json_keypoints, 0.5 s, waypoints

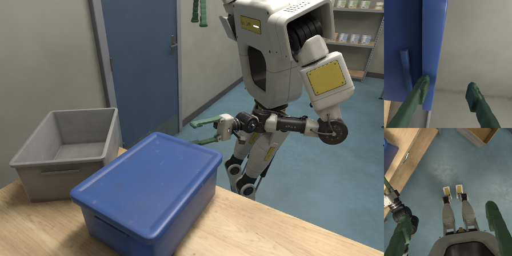R 354 33 541, 0 0 -100, 0 -100 0, 124. L 458 376 200, 96 28 7, -6 -2 100, 64. Camera 663 1147 680, -21 -84 -49, -97 24 1
{"right": {"points": [353.5, 33.7, 661.1, 353.6, 105.4, 541.0, 353.5, -38.6, 541.3]}, "left": {"points": [343.4, 342.1, 192.2, 455.5, 375.2, 242.0, 460.8, 377.0, 158.5]}}

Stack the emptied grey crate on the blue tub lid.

{"right": {"points": [353.5, 33.9, 661.2, 353.6, 105.6, 541.0, 353.5, -38.4, 541.4]}, "left": {"points": [356.5, 355.5, 264.3, 473.9, 377.4, 311.5, 474.8, 378.5, 219.8]}}
